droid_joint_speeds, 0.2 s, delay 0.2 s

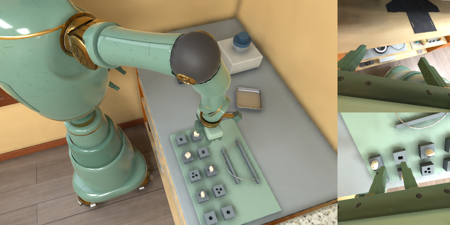R joints -1 117 -59 118 99 -27 52, 180 -537 988, 0 0 -100, -56 -83 0, 30. L joints -11 21 -36 97 -143 39 -53, 267 32 804, 32 -69 -65, -86 -50 11, 110. Torso joints 463. Base. Camera -229 -713 1787, 42 36 -83, 64 -77 -1

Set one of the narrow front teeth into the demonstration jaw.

[0.50, -0.13, -0.63, -0.43, 0.70, -0.05, -0.95, 0.72, 0.01, 0.00, 0.00, -0.01, 0.01, 0.00, 0.00, 0.00, 0.000, 0.000, 0.000, 0.00]
